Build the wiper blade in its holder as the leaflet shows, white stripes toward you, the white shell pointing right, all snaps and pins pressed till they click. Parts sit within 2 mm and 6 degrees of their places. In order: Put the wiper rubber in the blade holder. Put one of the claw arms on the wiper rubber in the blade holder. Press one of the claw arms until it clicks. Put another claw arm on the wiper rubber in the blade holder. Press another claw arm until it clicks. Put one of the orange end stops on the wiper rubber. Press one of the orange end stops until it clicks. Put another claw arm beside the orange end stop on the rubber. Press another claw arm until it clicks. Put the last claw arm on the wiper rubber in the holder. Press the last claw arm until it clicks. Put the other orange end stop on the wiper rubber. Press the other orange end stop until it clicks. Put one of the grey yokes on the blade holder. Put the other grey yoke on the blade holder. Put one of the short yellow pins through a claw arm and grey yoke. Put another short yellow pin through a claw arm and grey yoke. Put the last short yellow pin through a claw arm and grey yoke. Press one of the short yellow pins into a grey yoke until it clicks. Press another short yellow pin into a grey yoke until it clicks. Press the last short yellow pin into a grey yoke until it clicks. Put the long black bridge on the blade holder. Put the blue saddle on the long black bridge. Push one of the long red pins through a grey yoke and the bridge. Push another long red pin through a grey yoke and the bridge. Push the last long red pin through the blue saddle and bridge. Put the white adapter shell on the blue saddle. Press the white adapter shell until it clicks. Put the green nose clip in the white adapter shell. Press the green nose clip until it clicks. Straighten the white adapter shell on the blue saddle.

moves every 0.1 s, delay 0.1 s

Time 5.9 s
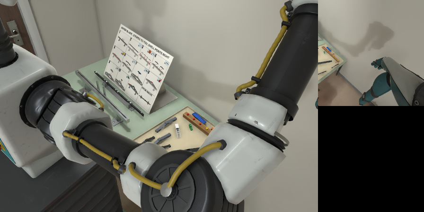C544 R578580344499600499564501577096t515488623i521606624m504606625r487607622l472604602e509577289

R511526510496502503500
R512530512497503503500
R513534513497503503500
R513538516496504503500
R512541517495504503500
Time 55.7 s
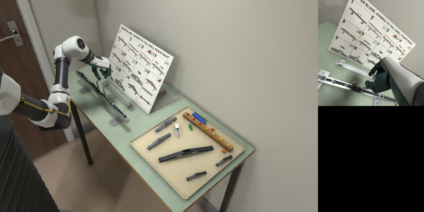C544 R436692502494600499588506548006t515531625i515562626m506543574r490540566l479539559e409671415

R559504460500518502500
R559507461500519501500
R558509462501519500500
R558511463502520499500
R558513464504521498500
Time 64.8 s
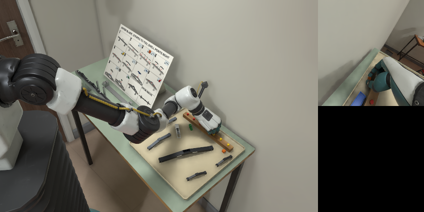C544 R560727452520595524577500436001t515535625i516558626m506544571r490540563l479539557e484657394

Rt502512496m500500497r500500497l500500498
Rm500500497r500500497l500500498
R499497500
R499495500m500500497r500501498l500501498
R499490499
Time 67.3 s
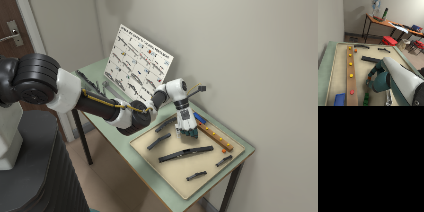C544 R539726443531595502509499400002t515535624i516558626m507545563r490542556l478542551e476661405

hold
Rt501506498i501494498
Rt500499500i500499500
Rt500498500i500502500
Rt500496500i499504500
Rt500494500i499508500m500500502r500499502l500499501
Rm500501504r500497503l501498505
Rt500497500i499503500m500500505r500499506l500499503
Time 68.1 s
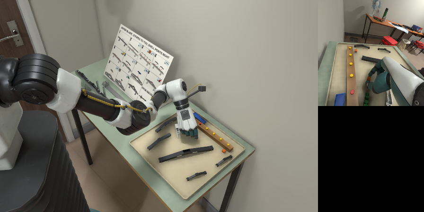C544 R539726443531595502509499400009t515530624i515563626m507545563r490542557l478542551e476661405

Rm500497506r500499504l501498503
Ri500499500m500497505l501498503
R499497500m500500505r500500502
R499493500r500500502
R499487500500499500500m499501502r500500502l500500502
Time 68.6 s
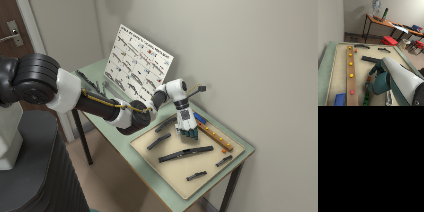C544 R539726443531595502509499400012t515527624i515566626m507543572r490540563l479538557e476661405

R500481500499494502500r500500502
R500475501497486504500m500500501
R501473504494478506500r500500501l500501501
R502472506492471508500
R504472508491467510500
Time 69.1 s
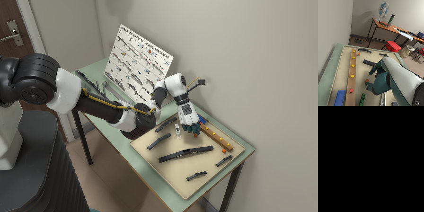C544 R540718444526596503526496403013t515527624i515566626m506544574r490540565l479538559e481659398

R503473509491466511500
R502476509491466510500
R501479509491466510500
R501482508492466510500
R501484507492467510500
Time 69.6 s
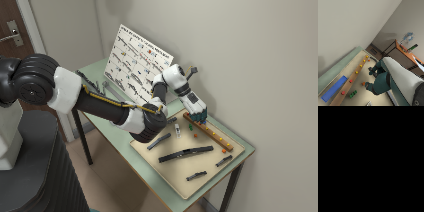C544 R541707448511599499570492429013t515527624i515566626m507544574r490540566l478539560e490651390

R500488504493472508500
R500492503495480506500
R499496502497489504500
R499497501499495502500
hold
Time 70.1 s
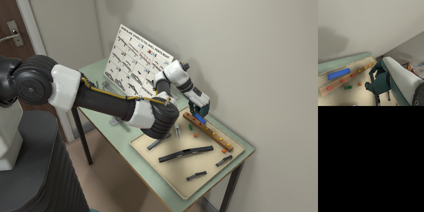C544 R541702450499599489595497470013t515527624i515566626m507544574r490540566l478539560e498640384

hold
hold
B499500500
B493498504
B482495511
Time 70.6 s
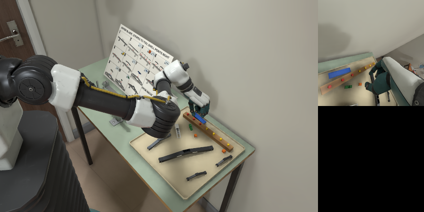C544 R541702450499599489596498471013t515527624i515566626m507544574r490540566l478539560e499639384

B470492519
B460490525
B455488528
B455488528
B458489526
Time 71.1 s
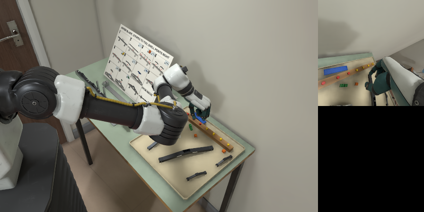C544 R541702444500599489598498479013t515527624i515566626m507544574r490540566l478539560e504638377

B467492521
B478494515
hold
hold
hold
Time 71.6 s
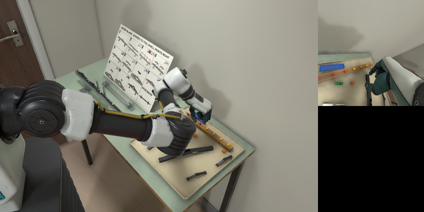C544 R542702441500599489599498484013t515527624i515566626m507544574r490540566l478539560e508640371

hold
hold
hold
hold
hold
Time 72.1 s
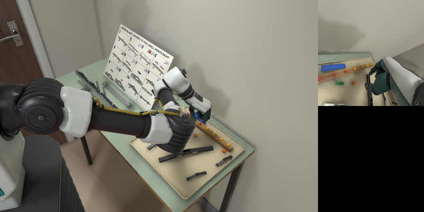C544 R541702442500599489599498484013t515527624i515566626m507544574r490540566l478539560e508639371

hold
hold
hold
R498501500499498500500
R498505501498495500500
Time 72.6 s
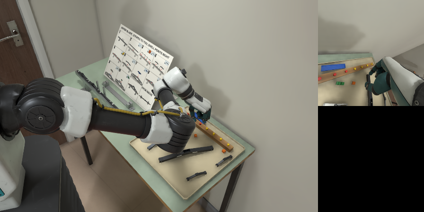C544 R541702442500599489599498484013t515527624i515566626m507544574r490540566l478539560e508639371

R496512503496489501500
R495518504494486501500
R494523504494485502500
R495523503495487501500
R497516502497491500500
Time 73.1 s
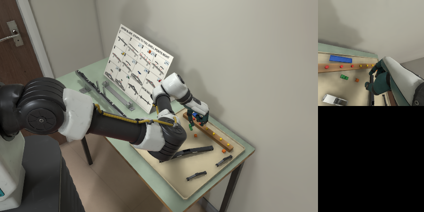C544 R540710443501598481600500503013t515527624i515566626m507544574r490540566l478539560e502648371

R498509501499496500500
R499503500
hold
hold
hold
R499503500500499500500
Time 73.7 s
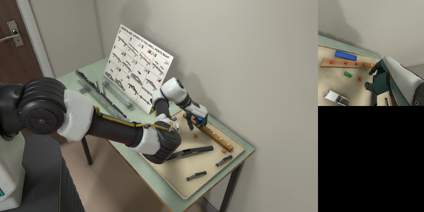C544 R539715444502598479600500509013t515527624i515566626m507544574r490540566l478539560e499652372

R499508500500498500500
R498516499500498500500
R499521499500497499500
R498523499
R499519499
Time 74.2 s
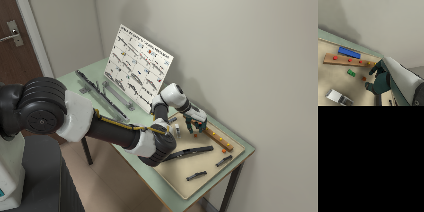C544 R540722443503598479599500512013t515527624i515566626m507544574r490540566l478539560e495656372

R499512500
R499507499
R499503500
hold
Rt500501500
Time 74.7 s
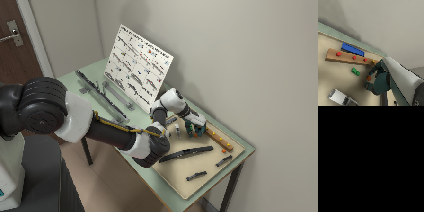C544 R540727443503598479599499513013t515527624i515565626m507544574r490540566l478539560e491660374

hold
Ri500501499
Rt501506500i501494500
Ri501495500
Ri500495500
R498499498t500505500i501493500
R497496499500499500500t500504500
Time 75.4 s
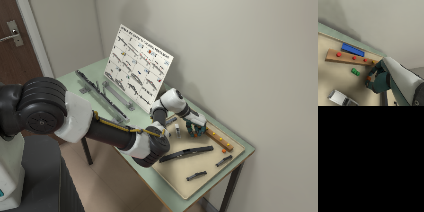C544 R540727444503598479599499513006t515532624i515562626m507544574r490540566l478539560e491660374

R496491499t500505500i501493500
R490485502499496501500t500501500i500496499
R479479505498491501500t500506498i501492497m500500499l500500499
R464478509497487502500t501511496i502489496m500500497r500500497l501500497
R450478512497484502500t501513495i502488495
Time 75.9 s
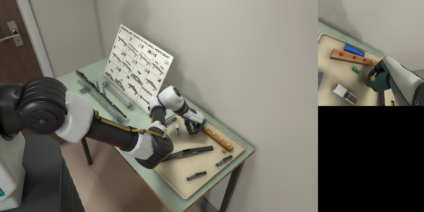C544 R536722444504598478598500519001t515534625i516556626m507544574r490540566l478539559e494658371

R440481514497484502500i502489496m500500497r500500497l501501497
R436483515498485501500t502512496m500500497r500500497l501500498
R435484515499487501500t502511497m500500497l500500498
R434484514500487500500m500500497r500500497l500500498
R435483512501488500500
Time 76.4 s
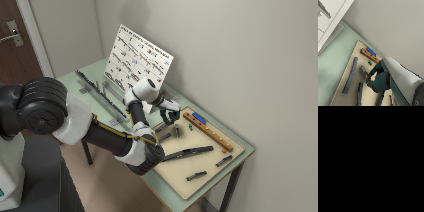C544 R509714451508597476590503543000t515536624i516556626m507544569r490540561l479539555e485666370

R435483511501489500500t502512496m500500497r500501497l500501498
R435482509502490500500
R438483506502491500500m500500497l500501498
R444485503502492500500
R451488501502494500500m500501498r500501499l500501499
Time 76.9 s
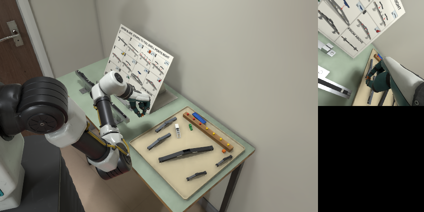C544 R478706456512597481581501558000t515536624i516556626m507544565r490540557l479541552e460678373

R463492500502496500500
R477496499
R489499499500499500500m500500499r499502499
R496500499
hold
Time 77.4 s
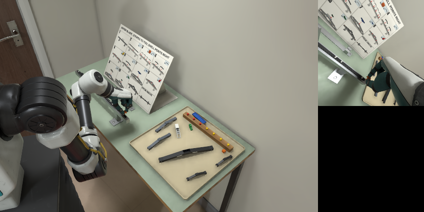C544 R462703456514598484577500564000t515536624i516556626m507545563r490542556l478542551e443681373

hold
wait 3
R499499500
R499500500
hold
hold
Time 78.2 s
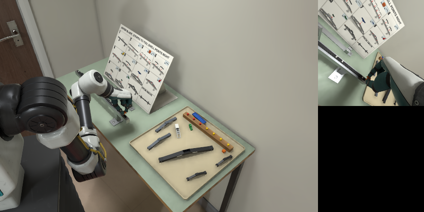C544 R462703457514598484577500564000t515536624i516556626m507545563r490543556l478542551e443681373

hold
Rl501499501
hold
hold
Rl501499501
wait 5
R498501499501501499500
R497503499502502497500
R497505499502503496500
R497505499502503496500
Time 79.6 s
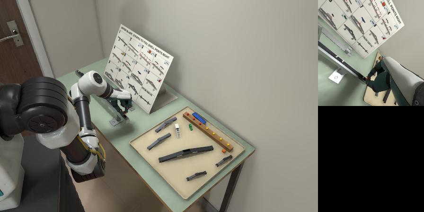C544 R462704457514598484578499563000t515536624i516556626m507545563r490543556l479540552e442682373

R499504499
R500503500
R501503500
R501503501
R500503500
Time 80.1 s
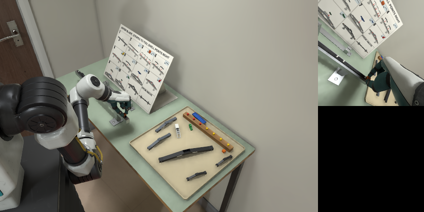C544 R462706457518597486579494561000t515536624i516556626m507545563r490543556l479540552e440682372

R499502500
R498502499
hold
hold
hold
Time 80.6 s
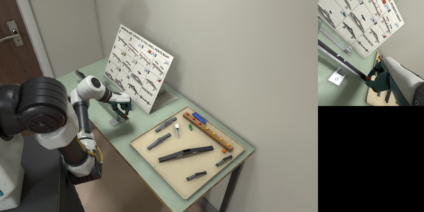C544 R462708457518597486579494561000t515536624i516556626m507545563r490543556l479540552e440682371

Rt501506498i501494498l500499501
Rt500499500i500499500l500500501
Rt500498500i500502500l500501500
Rt500496500i499504500l500501500
Rt500495500i499507499m500500502r500499502l501500501
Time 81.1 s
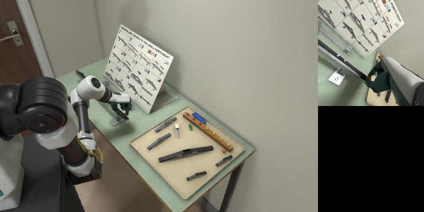C544 R462708457518597486579494561002t515534624i516558626m507545563r490543556l478540553e440682371

Rm500497504r500500504l501498503
Rt500499500i500503500m500500505r500499504l501498503
Rm500498505r501497504l501498503
R499497500i500499500m499500507r500498504l500500502
R499496500r500498503l500500502
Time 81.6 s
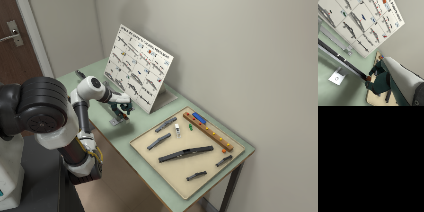C544 R462708457518597486579494561009t515530624i516564626m507543568r490541561l479538556e440682371

R500492500m500501504r500500502
R501488500r500500502l501500501
R504487503l501501501
R508491506r500500502
R509497506l500501501
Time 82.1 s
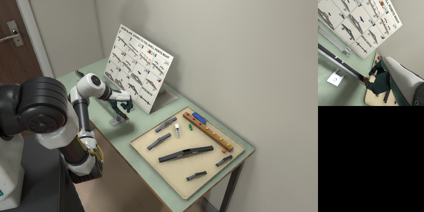C544 R462705457518597486579494561008t515530624i515564625m507543574r490540565l479538558e441682372

R506501504
R502504502
R500505501
R499506500
R499506499
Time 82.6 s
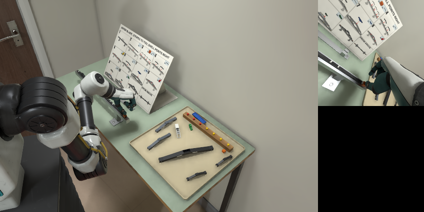C544 R465705459518597486579494561008t514530624i515564625m507543574r490540566l479539559e444681374

R500506499
Rt503499501
hold
hold
R500503498t504499501
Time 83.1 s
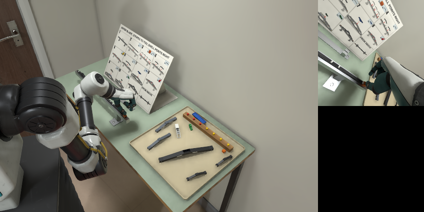C544 R465705460517598486579494561008t513530624i515564625m507543574r490540566l479539559e444681375

R500501498
R503496498500502499500t504499501
R508491497501505499500
R521490493503512499500
R535492488504518498500t499501499
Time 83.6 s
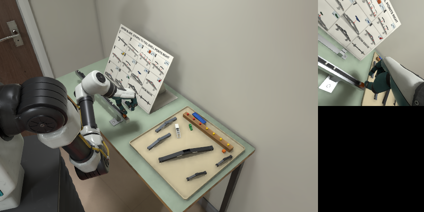C544 R468704459517598486582494557009t517529625i515564625m507543574r490540566l479539559e445681375

R549497482505524498500t498501499
R558500478505526497500
R562502475505527497500
R562503473505526497500
R561503472505526496500
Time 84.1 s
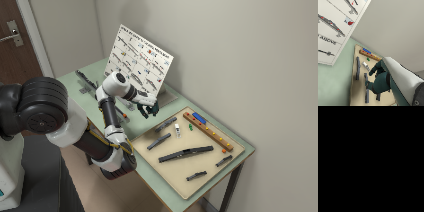C544 R493704449515598488597487520008t516530624i515564625m507543574r490540566l479539559e466676372

R560503471505525495500
R558502471505524495500
R559502469506525495500
R558502469506525495500
R558503468506525494500
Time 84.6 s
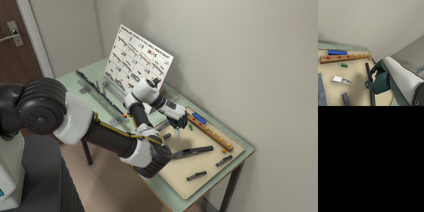C544 R523706435517598490595481477008t516530624i515564625m507543574r490540566l479539559e493661365

R557504467506526493500
R556504466507527493500
R554504467508527493500
R551504468508527492500
R543506471507525493500
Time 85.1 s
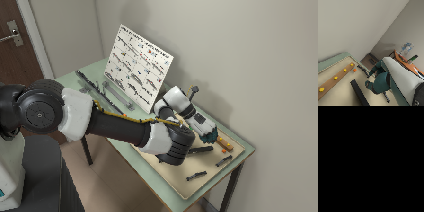C544 R551709419524597492573477436008t516530624i515564625m507543574r490540566l479539559e508642363

R534507475506522494500
R520506484504516496500
R510504491503510497500
R503501496
hold
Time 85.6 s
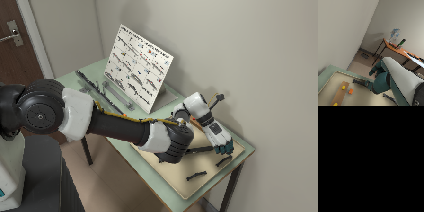C544 R564713410529595492550478416008t516530624i515564625m507543574r490540566l479539559e507643366

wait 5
R498497500
hold
hold
hold
R499502499t500499500i500501500
R499507499
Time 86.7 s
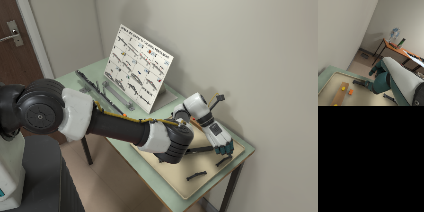C544 R564713410530595493550478416008t516530624i515564625m507543574r490540566l479539559e507643366

R499514499
R499517500
R498516500
R498513500
R498510500
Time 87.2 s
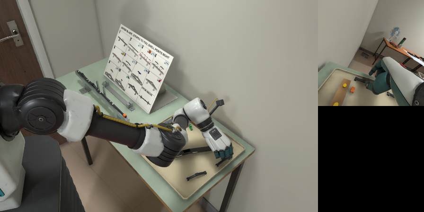C544 R565720410529595492550478416010t515530624i516564625m507544574r490540566l479539559e501651368

R499509499
R499507500
R498504500
R498501500
hold
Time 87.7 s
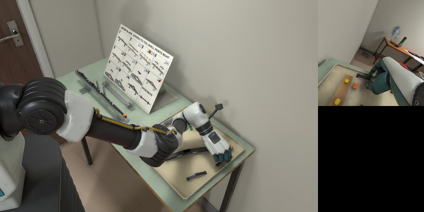C544 R565725410529595492550478416010t515529624i516564625m507544574r490540566l479539559e497655371

hold
hold
Rt500505500i500496500
hold
Ri500495500
Rt499504500i500495500
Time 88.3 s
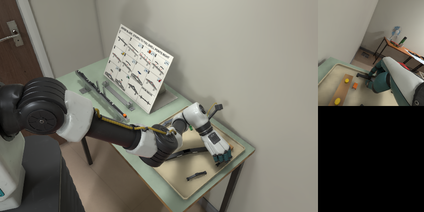C544 R565725410530595493550478416004t516534624i516561625m507544574r490540566l479539559e496655371

Rt499504500i500495500
Rt500504500i501495500
Rt500501500
Rt501504498i501495498
Rt501508497i501492496m500500497r500500498l500500498
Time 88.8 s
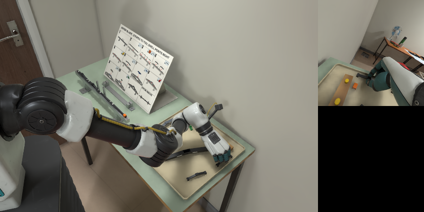C544 R565725410530595493550478416000t515536625i516556626m507544574r490540566l479539559e497655371

Rt501512496i501490496r500500497
Rm500500497r500500497l501500497
Rm500500497r500500497
R498495499m500500497r500500497l501501498
R498492499i502490496m500500497r500500497l500500498
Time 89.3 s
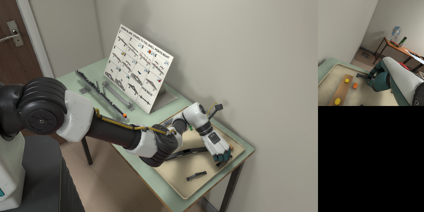C544 R565725410530595493550478416000t515538624i516556625m507544570r490540562l479539556e497655371

R499488499
R499486500m500500497r500500497l500500498
R499486500
R499489500t502510497m500500497r500501498l500501498
R498493499
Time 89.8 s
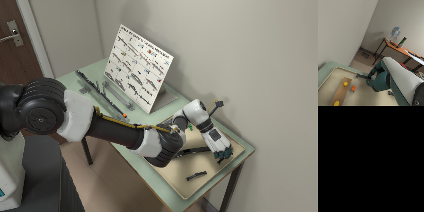C544 R565720410530595493550478416000t515538624i517555625m507544566r490540558l479540553e500652369

hold
Rm500501498r499501499l500501499
hold
hold
R497495502r500502499
R494492505500498501500
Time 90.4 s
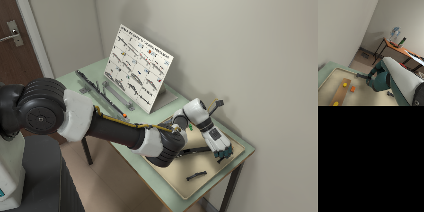C544 R565720410530595492550478416000t515537624i517555625m507545563r490541557l478541551e501651368

R488486513500493504500
R480483521500488508500
R470482530500483511500
R461484537500480512500
R454486542500478512500
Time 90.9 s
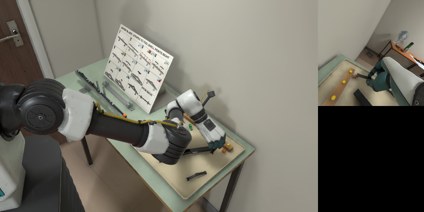C544 R556714420520598497566484426000t515537624i517555625m507545563r490543556l478541551e505645366

R452488542500478512500
R450491541500478511500
R448492540501477511500
R446494537501476510500
R446494534501475509500
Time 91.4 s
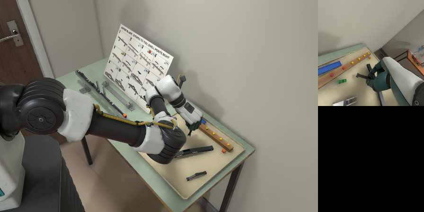C544 R531710440501600501590499456000t515537624i517555625m507545563r490543556l478541551e502649369

R450496528501476508500
R457496523502478507500
R469497516502484505500t503511496i501491497
R480498509501489503500
R491499504
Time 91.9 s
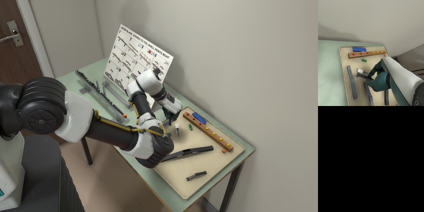C544 R512708451490600502599510488000t515538624i517555625m507545563r490543556l478541551e494658372

R497499501501498501500
Rt501509497
hold
R499498500
Rt500509497i502489496l501499501
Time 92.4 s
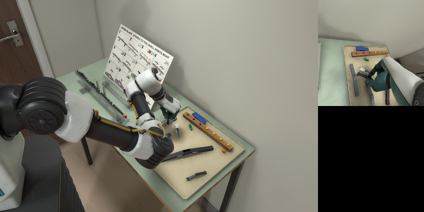C544 R510708452488599502599512493000t516538624i516556625m507545563r490543556l478541551e494658371

hold
hold
Rl501499501
Rt502510497
hold
